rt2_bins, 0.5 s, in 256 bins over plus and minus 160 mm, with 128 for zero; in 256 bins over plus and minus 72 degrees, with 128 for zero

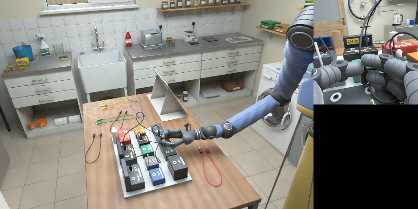R 505 -646 93, 85 -53 -8, -53 -84 -13, 0, tips 0 -15 160, 15 2 160, -15 12 161. Base. Camera 1113 112 871, -53 -69 -50, -78 62 -3

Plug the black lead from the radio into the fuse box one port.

0 121 125 127 128 128 128 255 128 133 124 128 124 125 128 124 126 128 128 128
